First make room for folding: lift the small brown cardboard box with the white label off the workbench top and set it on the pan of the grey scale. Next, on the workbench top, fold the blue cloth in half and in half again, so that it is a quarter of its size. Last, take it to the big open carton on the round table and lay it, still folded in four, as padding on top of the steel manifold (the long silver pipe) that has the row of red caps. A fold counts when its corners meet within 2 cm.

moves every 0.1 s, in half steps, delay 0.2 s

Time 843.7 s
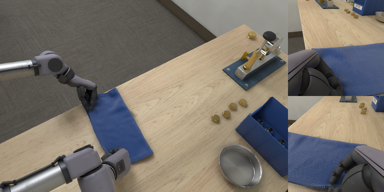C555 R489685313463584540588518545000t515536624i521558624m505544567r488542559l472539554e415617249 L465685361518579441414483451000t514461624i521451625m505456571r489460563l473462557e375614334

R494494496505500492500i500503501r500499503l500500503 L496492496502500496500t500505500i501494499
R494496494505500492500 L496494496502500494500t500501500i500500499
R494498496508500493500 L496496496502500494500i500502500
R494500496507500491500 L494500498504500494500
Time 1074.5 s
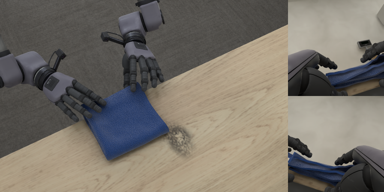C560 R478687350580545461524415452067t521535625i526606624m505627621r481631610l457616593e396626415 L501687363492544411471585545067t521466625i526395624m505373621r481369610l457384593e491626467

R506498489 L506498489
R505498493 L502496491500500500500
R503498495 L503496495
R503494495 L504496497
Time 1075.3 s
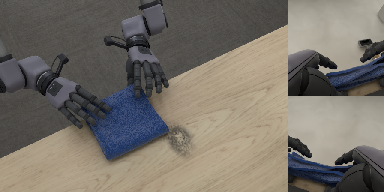C560 R480685346580545461524415452067t521535625i526606624m505627621r481631610l457616593e398626412 L503686359492545411471585545067t521466625i526395624m505373621r481369610l457384593e493626465

R500498500
hold
hold
R502502498 L502500498
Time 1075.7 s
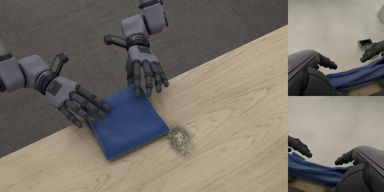C560 R480685346580545461524415452067t521535625i526606624m505627621r481631610l457616593e397626413 L503685359493545411471585545067t521466625i526395624m505373621r481369610l457384593e492626466

R501504494500500498500 L503500495
R501500494 L501498496
R500496498 L500496498
R500496502 L498496502
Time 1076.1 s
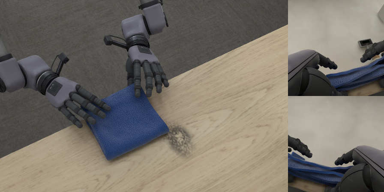C560 R480685346581544461523415452067t521535625i526606624m505627621r481631610l457616593e398625412 L503685359493545411471585545067t521466625i526395624m505373621r481369610l457384593e493626465

hold
hold
hold
R500494500 L500496500
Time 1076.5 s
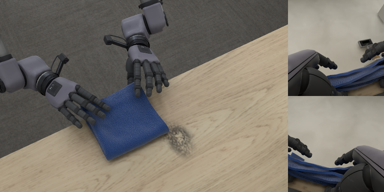C560 R481685346581544461523415452067t521535625i526606624m505627621r481631610l457616593e398626412 L503684359493545411471585545067t521466625i526395624m505373621r481369610l457384593e492626466

R500488500 L502492500
R500486500 L500488500
R498488500 L500488502
R500488500 L498488502
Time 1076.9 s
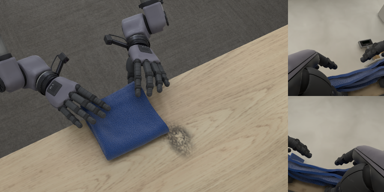C560 R481683346581544461523415452067t521535625i526606624m505627621r481631610l457616593e397626413 L503684358492545411471585545067t521466625i526395624m505373621r481369610l457384593e492626467

R498490502 L500488500
R500488500 L500488500498500500500
R500488500 L500488500
R500492500
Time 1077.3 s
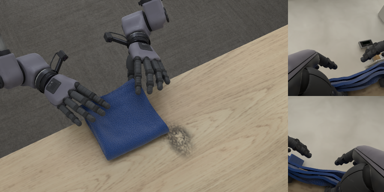C560 R480681346581544461523415452067t521534625i526606624m505627621r481631610l457616593e395626417 L503681359492545411471585545067t521466625i526395624m505373621r481369610l457384593e490627469

L500496500
hold
hold
R500506502500500502500
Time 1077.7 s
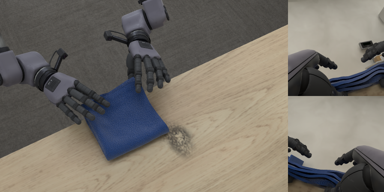C560 R480679346581544461523415452067t521534625i526606624m505627621r481631610l457616593e395626418 L503680359492544411471585544067t521466625i526395624m505373621r481369610l457384593e490627471

R499514504
R499522504
R498524502
R500526500
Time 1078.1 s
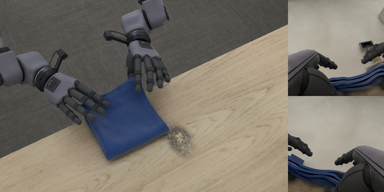C560 R480681346580545461524415452067t521534625i526606624m505627621r481631610l457616593e395626418 L503679359492544411471585544067t521466625i526395624m505373621r481369610l457384593e489627471

R502524498
R501522496
R501516496
R502510498
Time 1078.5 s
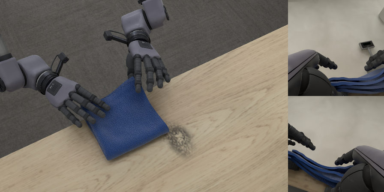C560 R480686346580545461524415452067t521534625i526606624m505627621r481631610l457616593e398625412 L503679359493544411471585544067t521466625i526395624m505373621r481369610l457384593e489627471

R502504498
R502498498
R500494498
R500494500
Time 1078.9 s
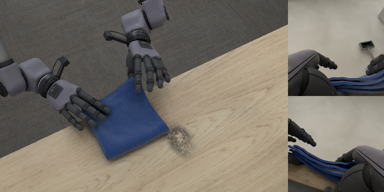C560 R481688346580545461524415452067t521535625i526606624m505627621r481631610l457616593e400624407 L503679359492544411471585544067t521466625i526395624m505373621r481369610l457384593e489627471

hold
hold
hold
hold
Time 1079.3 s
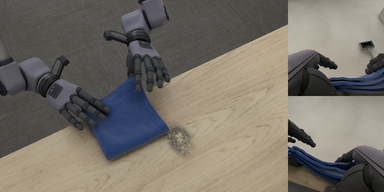C560 R481687346580545461524415452067t521535625i526606624m505627621r481631610l457616593e399625408 L503679359492544411471585544067t521466625i526395624m505373621r481369610l457384593e489627471

R500494500
R500488500
R500486500
R500486500
R500484500
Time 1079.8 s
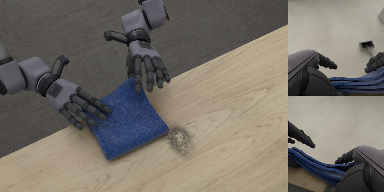C560 R481686345580545461524415452067t521535625i526606624m505627621r481631610l457616593e398625410 L503679359492544411471585544067t521466625i526395624m505373621r481369610l457384593e490627471

R498486502
R499486504
R499486504
R498486502
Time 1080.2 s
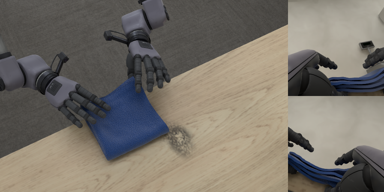C560 R481683346580545461524416452067t521535625i526606624m505627621r481631610l457616593e396626415 L503679359492544411471585544067t521466625i526395624m505373621r481369610l457384593e490627471

R498486502
R498488502
R500490500
R500494500
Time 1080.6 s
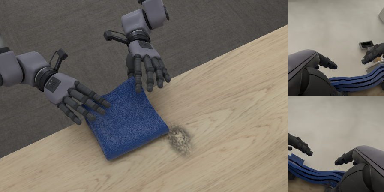C560 R480680346580545461524415452067t521535625i526606624m505627621r481631610l457616593e395626418 L503679359492544411471585544067t521466625i526395624m505373621r481369610l457384593e490627471

hold
hold
hold
Li500498499
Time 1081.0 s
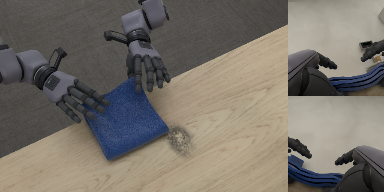C560 R480679346580545461524415452067t521535625i526606624m505627621r481631610l457616593e394626420 L503679359492544411471585544067t521466625i526395624m505373621r481369610l457384593e490627471

Li500501501
Li499505502
Li499505502
Li499506502
Li499506502
Li499506502
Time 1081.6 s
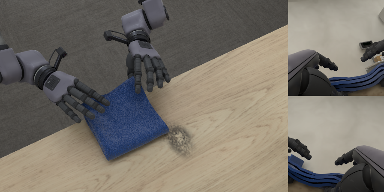C560 R480679347580545461524415452067t521535625i526606624m505627621r481631610l457616593e394626420 L503679359492544411471585544064t521466625i525399626m505373621r481369610l457384593e489627471

Li499506501
Li499506501
Lt500499500i499506501
Lt500498500i499506501
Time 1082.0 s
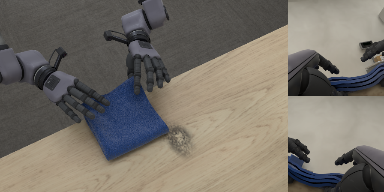C560 R480679346580545461524415452067t521535625i526606624m505627621r481631610l457616593e394626420 L503679359492544411471585544059t521466625i524410628m505373621r481369610l457384593e489627471

Lt500498499i499506500
Ri500502499 Li499506500
Ri500499500 Lt500500499i499506500
Ri499495502 Lt500501501i499506500
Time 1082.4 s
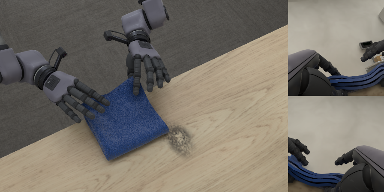C560 R480679347580545461524415452067t521535625i526606624m505627621r481631610l457616593e394626420 L503679359492544411471585544053t521464625i524419629m505373621r481369610l457384593e489627471

Ri499495502 Lt500501501i499506500
Ri499495502 Li499506500
Ri499494501 Li499506500
Ri499494501 Li499506500
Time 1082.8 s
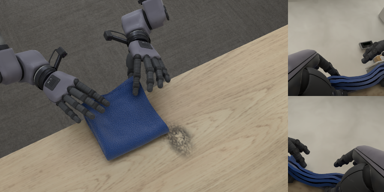C560 R480679347580545461524415452064t521535625i525600626m505627621r481631610l457616593e394626420 L503679359492544411471585544050t521465625i523426629m505373621r481369610l457384593e490627471

Ri499494501 Li499506500
Rt500501500i499494501 Li499506499
Ri499494501
Rt501502499i499494500 Li500504499
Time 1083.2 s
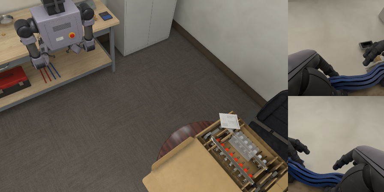C555 R316897675417545532472415546059t521535625i525592628m505627621r481631610l457616593e408844609 L294897661500544590533585458047t521465625i522433629m505373621r481369610l457384593e317844550

Ri499494500 Li499506499
Ri499494500
Rt500499500i499494500 Li500505499
Ri499494500 Li500502499
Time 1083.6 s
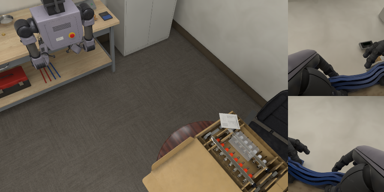C555 R316897675417545532472415545053t522537624i524584628m505627621r481631610l457616593e408844609 L294897661500544590533585458045t521465625i522438628m505373621r481369610l457384593e317844550

Ri499494500
Rt500500501i499494500 Li500503499
Ri499494500 Li500506499
Ri499494499
